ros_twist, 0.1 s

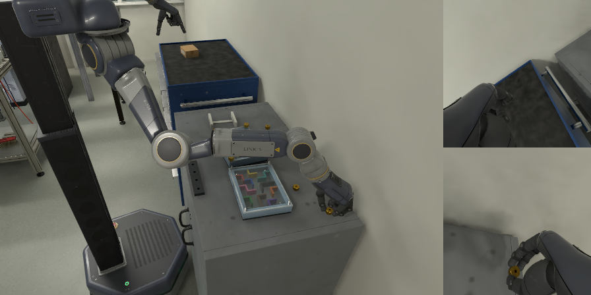R 515 -642 41, 0 0 -100, 74 -67 0, 12, tips 15 33 124, 24 59 125, 6 61 125, -10 43 56, -22 42 51. L 402 290 302, 0 0 -100, -99 12 0, 71, tips 15 12 123, 15 -104 124, 6 -44 74, -10 -41 66, -21 -39 60. Base. Camera 17 -979 643, 36 72 -60, 90 -44 0

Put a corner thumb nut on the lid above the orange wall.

right_twist: {linear: {x: -0.010, y: 0.000, z: 0.060}, angular: {x: 0.00, y: 0.01, z: 0.09}}
right_gripper: {position: 0.000}
right_thumb: {thumb_x: 0.000, thumb_y: 0.000, thumb_z: 0.000}
right_index: {index_x: 0.000, index_y: 0.000, index_z: 0.000}
right_middle: {middle_x: 0.000, middle_y: 0.000, middle_z: 0.000}
right_ring: {ring_x: 0.000, ring_y: 0.000, ring_z: 0.000}
right_little: {little_x: 0.000, little_y: 0.000, little_z: 0.000}
left_twist: {linear: {x: 0.000, y: 0.000, z: 0.000}, angular: {x: 0.00, y: 0.00, z: 0.00}}
left_gripper: {position: 0.071}
left_thumb: {thumb_x: 0.000, thumb_y: 0.000, thumb_z: 0.000}
left_index: {index_x: 0.000, index_y: 0.000, index_z: 0.000}
left_middle: {middle_x: 0.000, middle_y: 0.000, middle_z: 0.000}
left_ring: {ring_x: 0.000, ring_y: 0.000, ring_z: 0.000}
left_little: {little_x: 0.000, little_y: 0.000, little_z: 0.000}
cmd_vel: {linear: {x: 0.000, y: 0.000}, angular: {z: 0.00}}
